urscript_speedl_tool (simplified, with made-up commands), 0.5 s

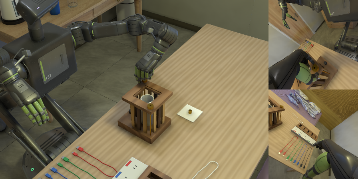R -377 822 879, 0 100 0, 80 0 -60, 96, tips 15 -12 123, 21 106 124, 4 106 125, -13 107 122, -28 104 102. L 18 914 1175, -1 100 0, 85 1 53, 20, tips 15 -22 124, 15 -72 126, 6 -43 74, -10 -41 66, -22 -39 60. Base. Camera 1128, -2 64 77, 100 3 0

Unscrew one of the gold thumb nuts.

right: speedl(in_tool([0.000, -0.001, 0.000, 0.00, 0.00, 0.00]), a=5)
right: rq_move(0)
right: set_thumb([0.000, 0.000, 0.000])
right: set_index([0.000, 0.000, 0.000])
right: set_middle([0.000, 0.000, 0.000])
right: set_ring([0.000, 0.000, 0.000])
right: set_little([0.000, 0.000, 0.000])
left: speedl(in_tool([0.000, 0.000, 0.000, -0.01, 0.00, 0.09]), a=5)
left: rq_move(214)
left: set_thumb([0.002, -0.010, 0.002])
left: set_index([0.000, 0.009, 0.000])
left: set_middle([0.000, 0.000, 0.000])
left: set_ring([0.000, 0.000, 0.000])
left: set_little([0.000, 0.000, 0.000])
set_base([0.000, 0.000, 0.000])
